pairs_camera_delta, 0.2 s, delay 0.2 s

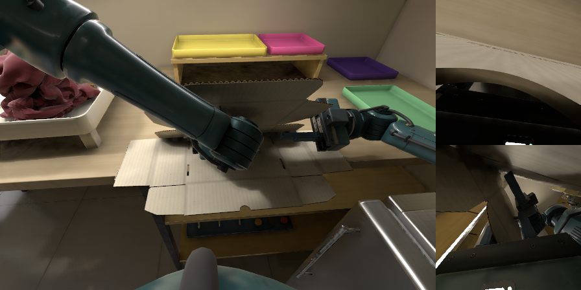R 149 -43 426, -100 2 -5, 4 94 -35, 41. L 13 6 479, -6 4 100, 100 -5 6, 110. Base. Head -4 42. Camera 342, 0 -74 -67

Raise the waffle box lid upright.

R: position x=+0 y=-5 z=+2 rotation rx=-1.4 ry=-0.2 rz=-0.3 grip=-1 | L: position x=-1 y=+6 z=+5 rotation rx=-1.1 ry=+0.0 rz=-0.1 | base forward=+0 left=+0 turn_left=+0.0
